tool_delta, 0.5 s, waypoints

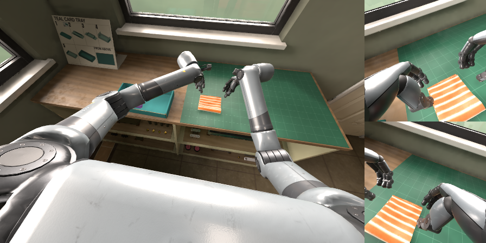R 255 528 498, -37 92 -14, 19 22 96, 33, tips 17 22 123, 26 71 125, 6 72 125, -15 72 121. L 114 526 529, 29 92 -28, -19 -23 -95, 34, tips 17 -22 123, 26 -71 124, 6 -72 125, -15 -72 121. Base. Head 10 60. Camera 1421, 0 87 50, 100 0 0

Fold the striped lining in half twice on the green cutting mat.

R499495496500500500500t500500500i500501500m500500500r500500501 L500506495500500500501t500500500i500499501m500500500r500500500 B500500500 E499500
